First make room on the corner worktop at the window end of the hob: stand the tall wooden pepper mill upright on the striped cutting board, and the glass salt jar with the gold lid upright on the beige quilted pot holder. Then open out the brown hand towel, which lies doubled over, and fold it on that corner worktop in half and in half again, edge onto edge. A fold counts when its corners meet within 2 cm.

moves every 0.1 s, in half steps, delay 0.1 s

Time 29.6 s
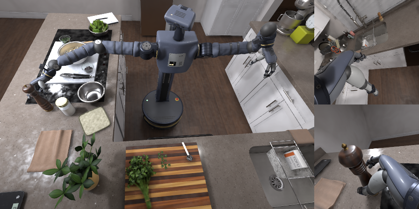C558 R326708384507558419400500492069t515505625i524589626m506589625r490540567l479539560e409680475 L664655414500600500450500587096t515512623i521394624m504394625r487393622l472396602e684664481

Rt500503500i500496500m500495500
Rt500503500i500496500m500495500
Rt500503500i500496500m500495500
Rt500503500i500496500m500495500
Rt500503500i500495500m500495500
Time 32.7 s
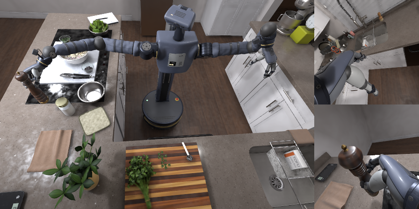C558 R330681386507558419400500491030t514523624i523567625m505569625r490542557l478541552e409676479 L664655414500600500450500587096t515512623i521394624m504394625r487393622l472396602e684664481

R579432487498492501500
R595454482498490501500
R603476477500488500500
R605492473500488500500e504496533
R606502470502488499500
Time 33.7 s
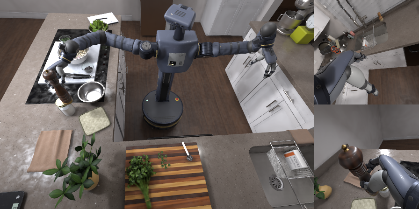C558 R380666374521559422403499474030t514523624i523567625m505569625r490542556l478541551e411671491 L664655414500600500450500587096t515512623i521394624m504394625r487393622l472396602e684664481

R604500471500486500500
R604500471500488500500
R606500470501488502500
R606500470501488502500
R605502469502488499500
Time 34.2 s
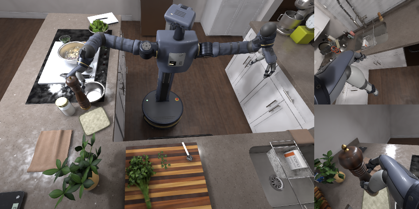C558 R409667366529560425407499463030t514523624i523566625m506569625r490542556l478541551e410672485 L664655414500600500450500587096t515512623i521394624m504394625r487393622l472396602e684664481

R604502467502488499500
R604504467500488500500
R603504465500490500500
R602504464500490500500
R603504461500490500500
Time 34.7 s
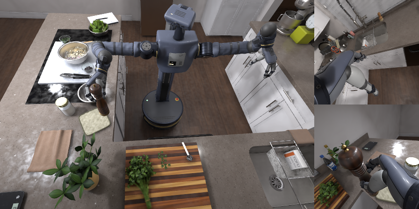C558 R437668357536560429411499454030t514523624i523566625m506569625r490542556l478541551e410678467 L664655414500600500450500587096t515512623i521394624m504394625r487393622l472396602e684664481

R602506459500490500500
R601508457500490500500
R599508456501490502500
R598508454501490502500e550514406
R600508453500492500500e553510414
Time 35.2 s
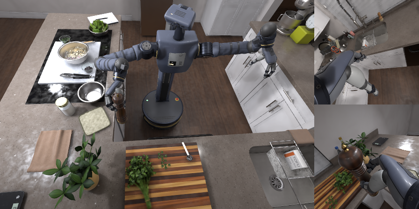C558 R464670346542561433416499446030t514523624i523566625m506569625r490542556l478541551e418688439 L664655414500600500450500587096t515512623i521394624m504394625r487393622l472396602e684664481

R597508452500492500500e559510417
R597510452500492500500e560508426
R597510452500492500500
R596510453500492500500
R596510453500492500500
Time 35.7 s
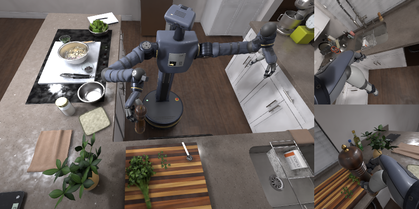C558 R493674332547562437420499439030t514523624i523566625m506569625r490542556l478541551e438690414 L664655414500600500450500587096t515512623i521394624m504394625r487393622l472396602e684664481

R597508452500492500500
R598510454500492500500e571492452
R596510453500492500500
R596508453499492498500
R596510453500494500500
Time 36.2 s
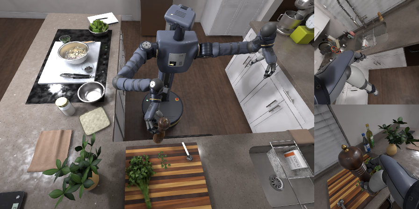C558 R517677320551563441425500434030t514523624i523566625m506569625r490542556l478541551e454689403 L664656414500600500450500587096t515512623i521394624m504394625r487393622l472396602e684664481

R594514454500494500500
R583522459500494500500
R568536466500494500500e557506486
R543550478e530518496
R520560490499498498500e510530501
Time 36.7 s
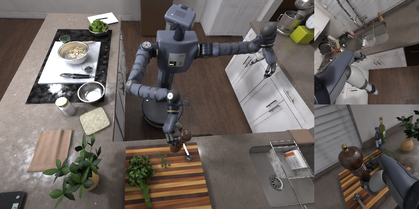C558 R542684308555563445429500429030t514523624i523566625m506569625r490542556l478541551e476690396 L664656414500600500450500587096t515512623i521394624m504394625r487393622l472396602e684664481

R503562498e496536505
R497552499t506534487i498480493r500501499e490528506
R498532501e493516504
hold
hold
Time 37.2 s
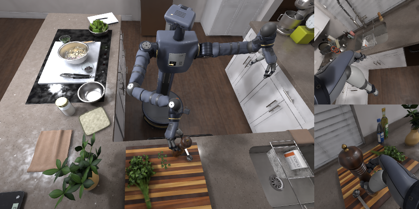C558 R544697307555563445429500429029t515523624i524566625m506568625r490543556l478541551e475696397 L664655414500600500450500587096t515512623i521394624m504394625r487393622l472396602e684664481

hold
hold
R498498501
hold
R497496502
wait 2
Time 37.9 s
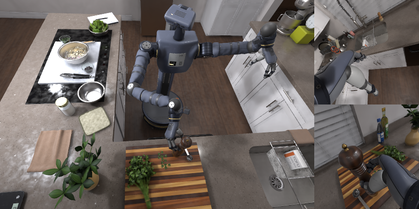C558 R544697307555563445430500429029t515523624i524566625m506568625r490543556l478541551e475696397 L664656414500600500450500587096t515512623i521394624m504394625r487393622l472396602e684664481

hold
R501500502
R501506502
R501510502
R498510501
R498508501
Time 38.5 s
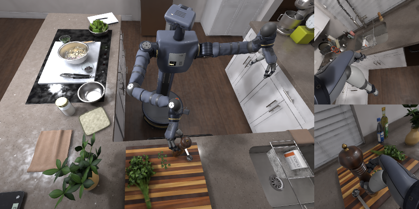C558 R544699307555563445429500429029t515523624i524566625m506568625r490543556l478541551e475697397 L664656414500600500450500587096t515512623i521394624m504394625r487393622l472396602e684664481

R498508501
R499508503
R501512502
R502516499
R500500500t503534488
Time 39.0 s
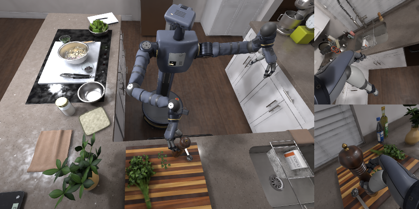C558 R543700307555562445429500429030t516523624i524567625m506568624r490543556l478541551e474698397 L664655414500600500450500587096t515512623i521394624m504394625r487393622l472396602e684664481

R502498499
hold
hold
hold
hold
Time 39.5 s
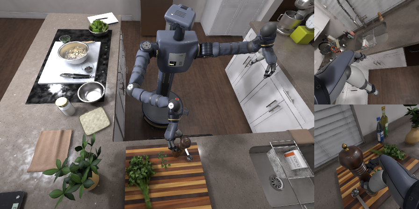C558 R543700307555563445429500429029t516523624i524566625m506568624r490543556l478541551e474698397 L664656414500600500450500587096t515512623i521394624m504394625r487393622l472396602e684664481

R502502499t502525493i497485496m500489496
Rt501507499i499496499m500497499
Rt500499500i500501500m500501500
Rt500498500i501502500m500502500
Rt500498500i500503500m500503500
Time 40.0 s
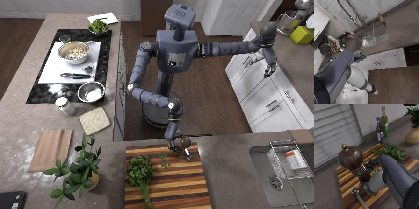C558 R544700307555563445429500429033t516520624i524568626m506570625r490543556l478541551e475698397 L664655414500600500450500587096t515512623i521394624m504394625r487393622l472396602e684664481

Rt500496500i500505500m500504500r500500501
Rt500490499i500513499m500514500r500499502l500499504
Rt500484500i500520500m500523500r500498506l500499503
Rm500515500r500499503l501498505
Ri499508500m500505500r500499506l501499504
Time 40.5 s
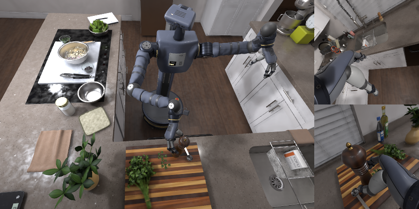C558 R544700307555563445430500429070t515505624i524589626m506592625r490541560l478540555e475698397 L664655414500600500450500587096t515512623i521394624m504394625r487393622l472396602e684664481

Rt500498500r500499505l501499504
Rl500500502
R497496502r500500502l500500501
R489488509l500500501
R481478519
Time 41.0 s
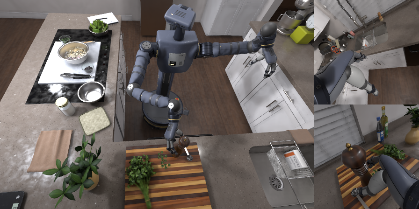C558 R543699308555563445430500429072t515503624i523591626m506591625r490540566l479539559e474698398 L664656414500600500450500587096t515512623i521394624m504394625r487393622l472396602e684664481

R469466530
R460456538
R457452540
R462458537
R479474522
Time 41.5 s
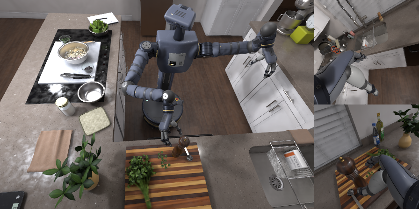C558 R534690316555563445429500429072t515503624i523591626m506591625r490540566l479539560e466696399 L664655414500600500450500587096t515512623i521394624m504394625r487393622l472396602e684664481

hold
hold
hold
hold
R495500503t500499500i500501500m500501500
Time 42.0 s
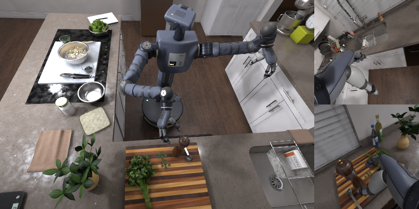C558 R533688318555563445429500429072t515503624i523591626m506591625r490540566l479539560e463695400 L664656414500600500450500587096t515512623i521394624m504394625r487393622l472396602e684664481

R478498514501504502500t500491500i500509500m500509500e481496507
R455496525503508501500t500485498i500513499m500516500e462492514
R429494541504512502500t500488498i500509499
R410494552504516502500i500506499
R398492560505518501500t500498500
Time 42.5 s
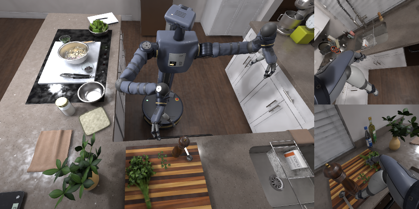C558 R521687324550564443425500434096t515489623i524603625m506606625r490540566l479539560e456695403 L664656414500600500450499587096t515512623i521394624m504394625r487393622l472396602e684664481

R392490561508518502500e425490546
R390490562507518503500
R389492563507518503500
R389492563508518502500
R389490563508518502500e434484568
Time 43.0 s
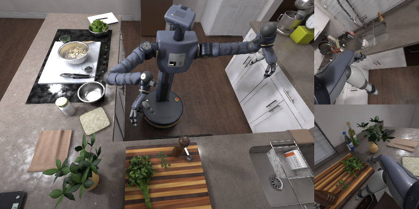C558 R492685341539568438415502448096t515488623i524606624m506607625r490540566l479539560e436694416 L664655414500600500450500587096t515512623i521394624m504394625r487393622l472396602e684664481

R390490562507518503500e433478578
R390492562507518503500
R391494560507518503500
R393496558507518503500
R393498556507518503500
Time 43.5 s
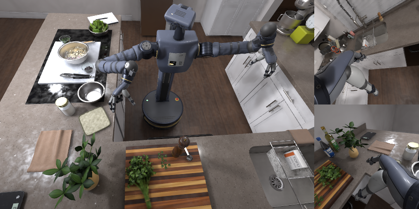C558 R459683359526573437407503465096t515488623i524606624m506607625r490540566l479539560e416687443 L664655414500600500450500587096t515512623i521394624m504394625r487393622l472396602e684664481

R394498553507516503500
R395500550507516503500
R396500549505516501500
R395502547505514501500e489456605
R396504545505514501500
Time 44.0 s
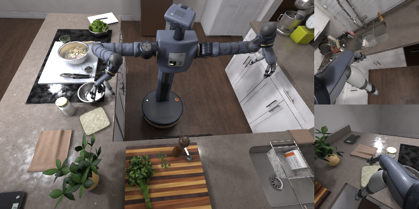C558 R433683371516576437403502477096t515488623i524606624m506607625r490540566l479539560e410678466 L664655414500600500450500587096t515512623i521394624m504394625r487393622l472396602e684664481

R398506544504514502500
R397508542505514504500
R397508542505514501500
R398508541505514501500
R398506541504514502500
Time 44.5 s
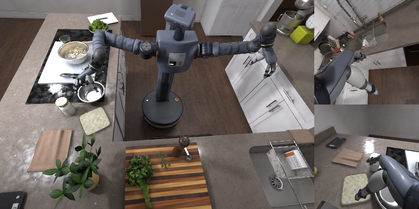C558 R402685383507579440400502491096t515488623i524606624m506607625r490540566l479539560e412668492 L664655414500600500450500587096t515512623i521394624m504394625r487393622l472396602e684664481

R398508541504514502500
R398510541504514502500
R399514538504512502500
R405528528504510502500
R410540518503508501500
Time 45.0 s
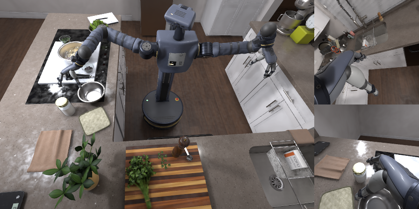C558 R377688393500581442400500501096t515488623i524606624m506607625r490540566l479539560e414666499 L664655414500600500450500587096t515512623i521394624m504394625r487393622l472396602e684664481

R429546506501504502500
R452542499
R477524497
hold
R501500502
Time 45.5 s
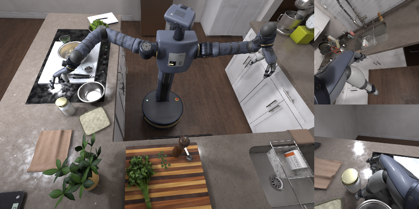C558 R363697394498582442400500504096t515488623i524606624m506607625r490540566l479539560e413667498 L664655414500600500450500587096t515512623i521394624m504394625r487393622l472396602e684664481

hold
R499504498
R499520487
R499536475502500499500
R498550466
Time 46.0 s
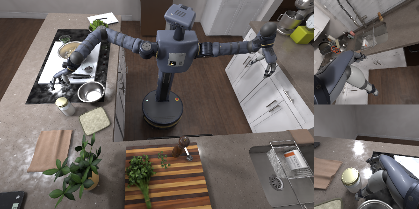C558 R363700393497582443400500504096t515488623i524606624m506607625r490540566l479539560e413667498 L664655414500600500450500587096t515512623i521394624m504394625r487393622l472396602e684664481

R497556464
R497554464
R499548468
R500544469
R498544471
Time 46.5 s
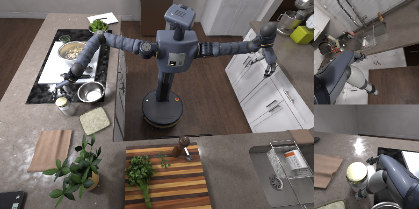C558 R363714383498582443400500504096t515488623i524606624m506607625r490540566l479539560e411670489 L664655414500600500450500587096t515512623i521394624m504394625r487393622l472396602e684664481

R500542469
R499536475
R500522484
hold
hold
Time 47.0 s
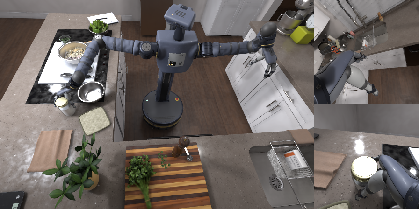C558 R362723377498582443400500504096t515488623i524606624m506607625r490540565l479539560e410674482 L664655414500600500450500587096t515512623i521394624m504394625r487393622l472396602e684664481

Rt500504501i500496501m500495500
Rt500511501i500489501m500487500
Rt500514501i500487501m500487500
Rt500513500i500489500m500488500
Rt500511500i500490500m500489500
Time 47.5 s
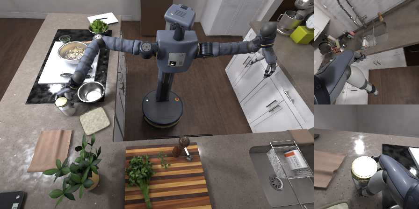C558 R363722377498582443400500504077t515501625i524593626m506593625r490541566l479539560e410674482 L664655414500600500450500587096t515512623i521394624m504394625r487393622l472396602e684664481

Ri500498500m500496500l500500499
Rt501521499i499493500m500491499r500500497l500500498
Rt502535496i499486500m500485498l501500497
Rt502537496i499484500m500483498r500500497
Rt503539494i499481499m500479497r500500497l501501497
hold
